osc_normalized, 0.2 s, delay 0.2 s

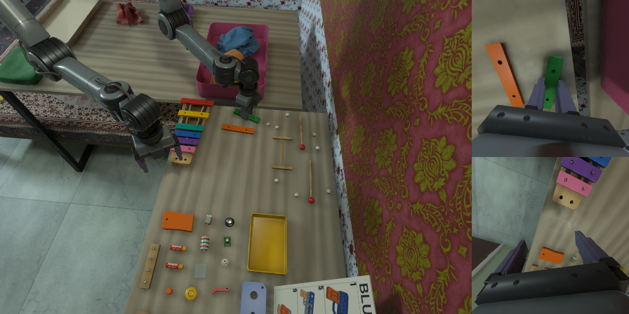R 533 32 945, 0 0 -100, 0 100 0, 94. L 362 394 814, 0 0 -100, -58 81 0, 24. Base. Camera 1015 58 1618, -50 22 -84, 41 91 0

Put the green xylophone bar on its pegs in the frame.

[0.000, 0.000, 0.000, 0.000, 0.000, 0.000, -1.00, -0.004, 0.000, 0.106, 0.000, 0.000, 0.000, 1.00, 0.000, 0.000, 0.000]
